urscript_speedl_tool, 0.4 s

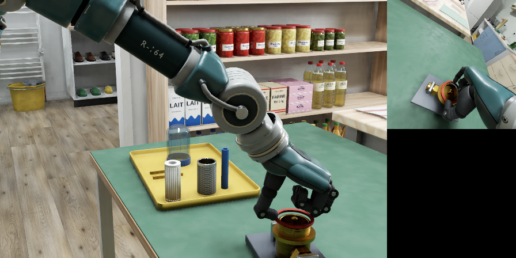R 149 330 621, -3 100 8, 99 2 15, 33, tips 16 14 109, 16 79 109, 6 45 64, -10 42 57, -22 41 52. Base. Camera 411, 0 29 96, 100 0 0

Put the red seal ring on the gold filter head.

speedl(in_tool([0.000, 0.002, 0.014, 0.00, 0.00, 0.00]), a=5)
rq_move(207)
set_thumb([0.000, 0.000, 0.000])
set_index([0.000, 0.000, 0.000])
set_middle([0.000, 0.000, 0.000])
set_ring([0.000, 0.000, 0.000])
set_little([0.000, 0.000, 0.000])
set_base([0.000, 0.000, 0.000])
